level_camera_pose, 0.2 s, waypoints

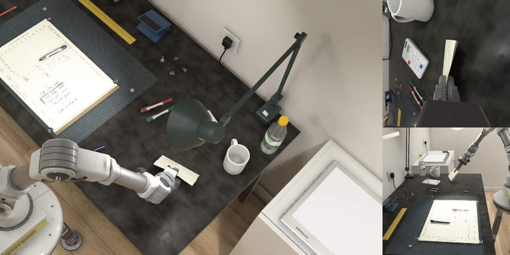R 127 1590 668, 27 78 57, -37 63 -68, 2. Camera 1674, 10 88 46, 99 -11 0
R532897417527578557463563432002

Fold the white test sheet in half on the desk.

R529897421531567567470574440000
